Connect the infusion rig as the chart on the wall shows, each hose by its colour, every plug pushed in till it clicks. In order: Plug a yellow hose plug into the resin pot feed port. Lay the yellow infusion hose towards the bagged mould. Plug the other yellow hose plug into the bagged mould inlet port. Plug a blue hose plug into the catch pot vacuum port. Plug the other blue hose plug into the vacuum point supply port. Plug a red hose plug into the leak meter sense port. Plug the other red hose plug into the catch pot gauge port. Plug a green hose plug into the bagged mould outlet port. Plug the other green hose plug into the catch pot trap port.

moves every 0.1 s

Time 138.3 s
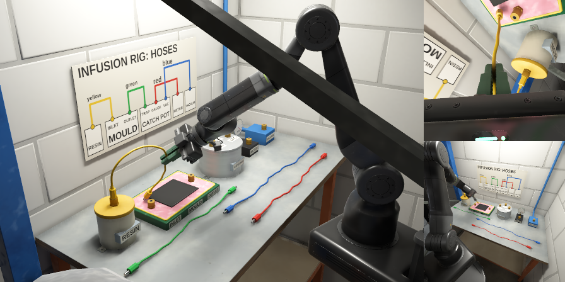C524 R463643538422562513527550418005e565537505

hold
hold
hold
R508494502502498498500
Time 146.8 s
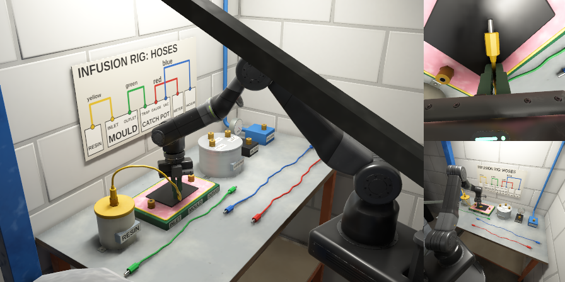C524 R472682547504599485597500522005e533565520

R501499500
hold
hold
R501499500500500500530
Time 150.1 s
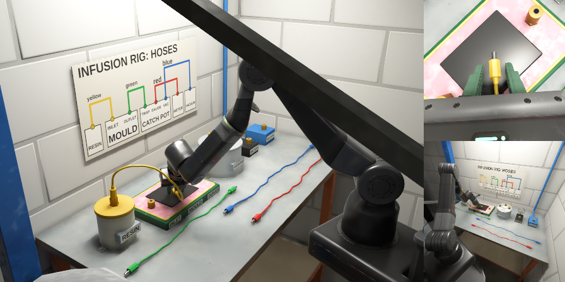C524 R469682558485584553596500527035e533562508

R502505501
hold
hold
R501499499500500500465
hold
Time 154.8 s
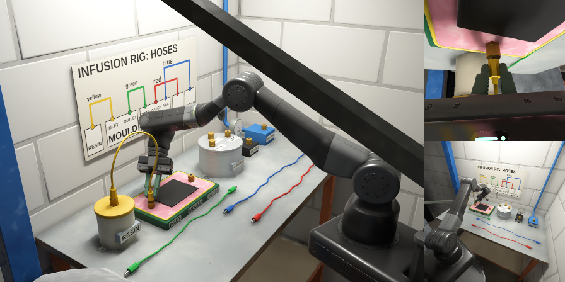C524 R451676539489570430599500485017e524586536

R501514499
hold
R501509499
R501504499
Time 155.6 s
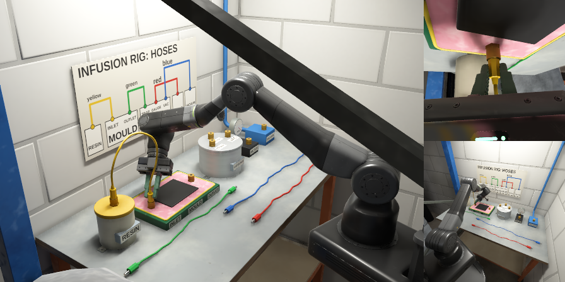C524 R451677539489571430599500485017e524586536

R501497499500500500518
hold
hold
R502497499500500501500
hold
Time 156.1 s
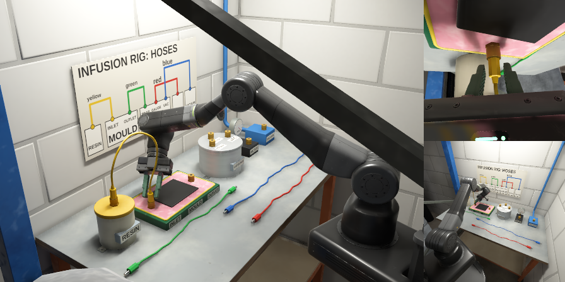C524 R451676538489571430599500485035e525585535

hold
R502497509
R504492524500501500500
R508491529503508499500
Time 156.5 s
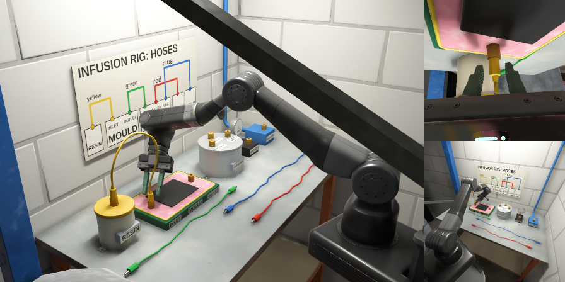C524 R451675543489571430599500484035e525586538

R512493522507519498500
R513494510511526496500
R513497505512529495500
R513499502511529494500
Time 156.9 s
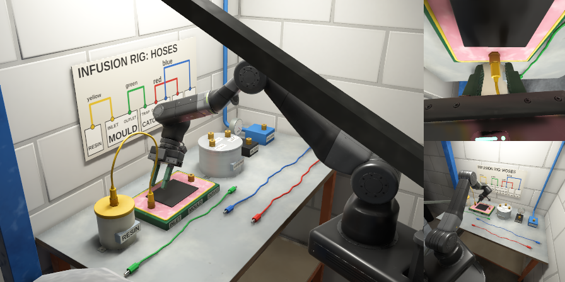C524 R456673549471580448587500451035e534570535

R514499501510529493500
R514499500510528491500
R515500500509526491500
R515500500507525491500
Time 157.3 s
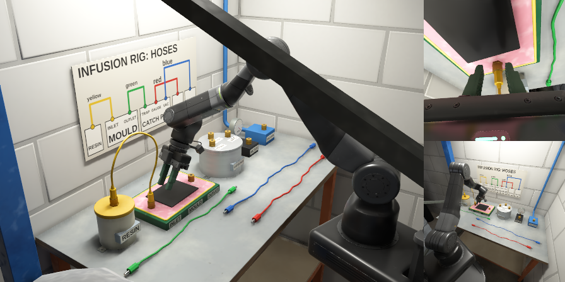C524 R462673550465590474560500420035e541559525

R515500500506525491500
R515500499505524491500
R516501498504523490500
R517501499503524490500
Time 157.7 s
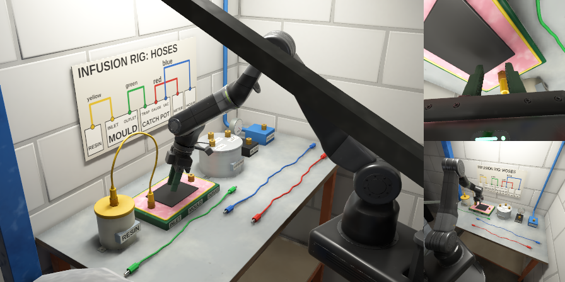C524 R468673549472596492527500404035e543554518

R518501499502524490500
R519501498501525489500
R520501498500526489500
R522501498498527488500
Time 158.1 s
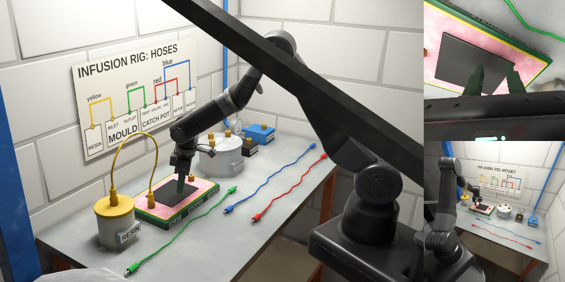C524 R475674549486599502490500400035e543553515

R523501498497528488500
R523502498496529488500
R524502498495530488500
R525501498493530489500
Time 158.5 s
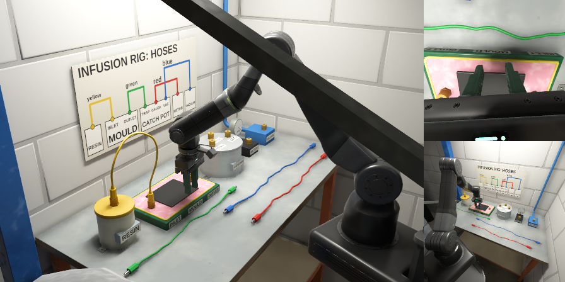C524 R485675548504600498449500414035e542554515

R525501498492531490500
R525501498490531491500
R524501497489530492500
R523501498488530493500
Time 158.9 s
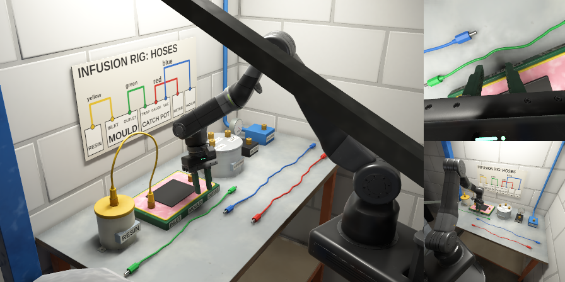C524 R495676547513597479416500446035e543555521

R523501498488531494500
R522501499487531496500
R521500499487531497500
R519501499486531499500
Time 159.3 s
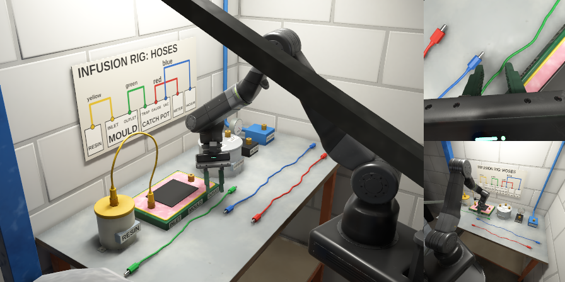C524 R504677547504590457400500490035e548554530

R518501499486530501500
R517501500487530502500
R516501499487530504500
R515503499489529505500
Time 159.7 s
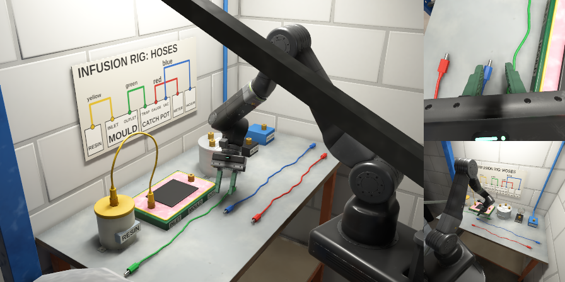C524 R511678546478579443407500536035e556552539

R514504500491525505500
R512507500493518504500
R509512500496511503500
R506512500498505501500
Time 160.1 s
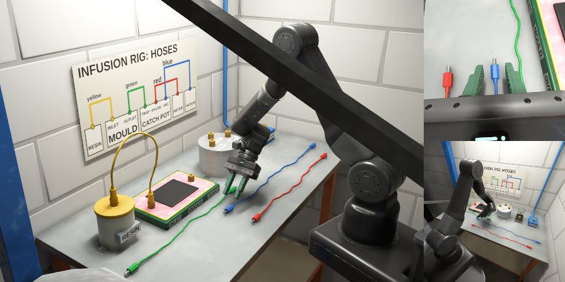C524 R516681546457571445421500561035e561553546

hold
hold
hold
R498508496
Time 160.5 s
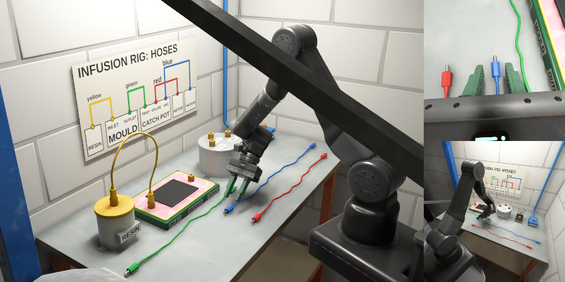C524 R517683547457571445421500562035e561554547

R496516494500499501500
R496518494
R498515496
R500511498500500500500
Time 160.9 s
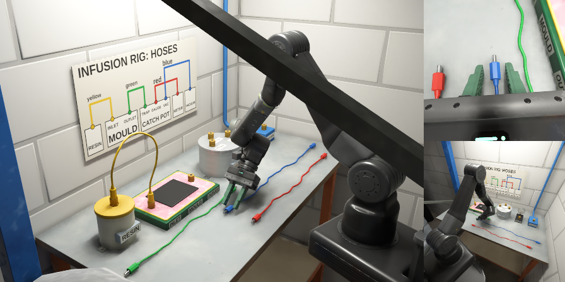C524 R515690545457571444421500561035e556559550

R501508500
hold
hold
R501499499500500500465
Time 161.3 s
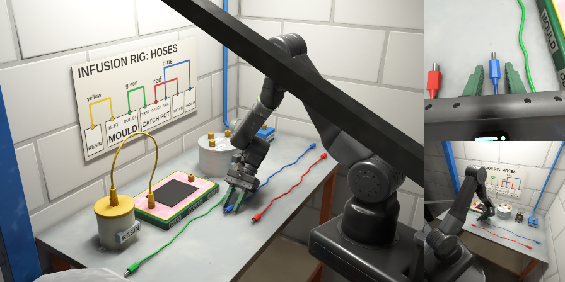C524 R515692545457571444421500561035e555561551

hold
hold
hold
hold
hold
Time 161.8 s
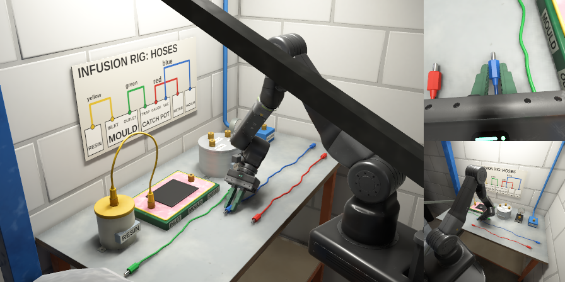C524 R515692544457571444421500561017e555561551

hold
hold
R501487500501499500500
R501473502502497499500
R501464508507492496500
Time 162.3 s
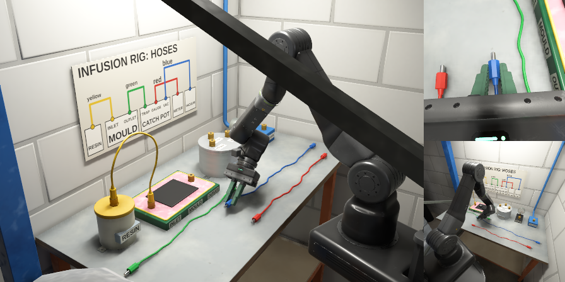C524 R515685545460573444419499558017e557557548

R501462515511488493500
R500464519513485492500
R501468522514484493500
R501470524515484494500
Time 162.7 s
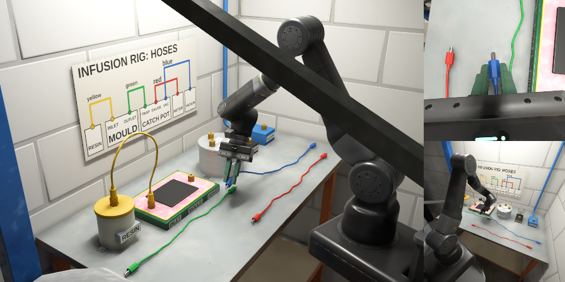C524 R515670554480586453408499539017e563547536

R501470527516484494500
R501471529516484495500
R501472531516485496500
R502474534517485497500
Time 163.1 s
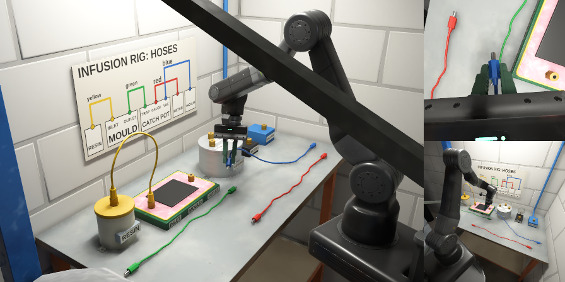C524 R516657567495596472401499516017e566542530

R502475535517484498500
R501478537516484500500
R501480538516484501500
R502481539517485501500
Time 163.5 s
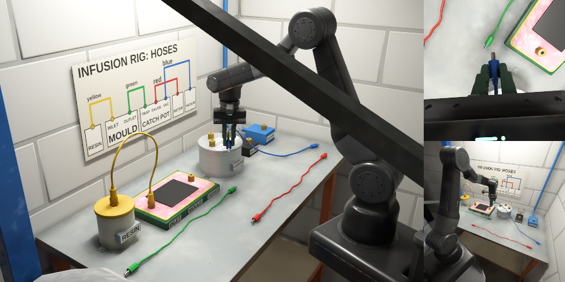C524 R516648584499600495400498492017e568540528

R502482539517485502500
R502485540516484503500
R502487540516484504500
R502489540517484505500
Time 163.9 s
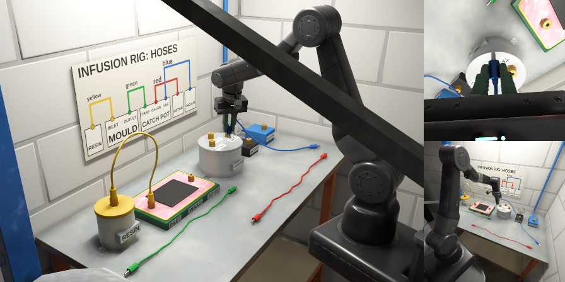C524 R516642601492598518405498468017e571539528

R502491538517484507500
R502494537516483508500
R502495536515483508500
R501497532514484509500
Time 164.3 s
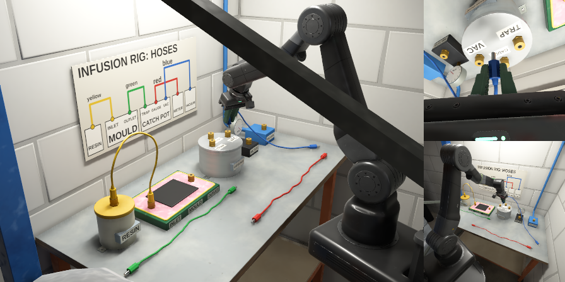C524 R517639618475590536416498445017e575538531

R501500528513485510500
R501501524512486510500
R502502521511487509500
R502503518509489508500
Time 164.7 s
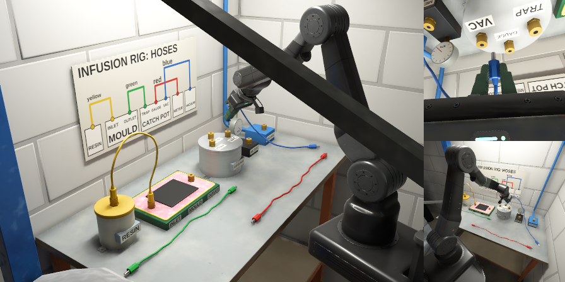C524 R517640628455578543430498429017e578539535

R502504516507491507500
R501506514505493506500
R501509512504494505500
R501512508
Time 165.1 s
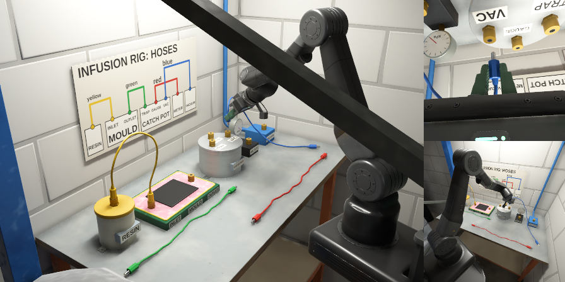C524 R517644634445571543437498422017e579542542

R501513505501498501500
R500508502
hold
hold
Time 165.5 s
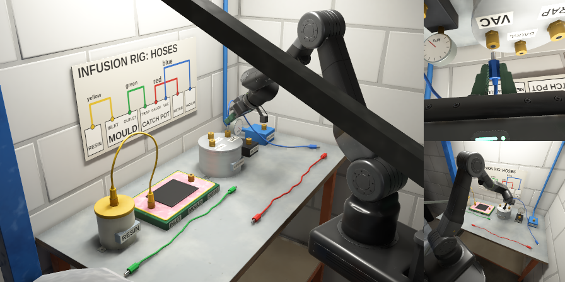C524 R517647635444571543438498422017e578544545

hold
hold
hold
R500499498
hold
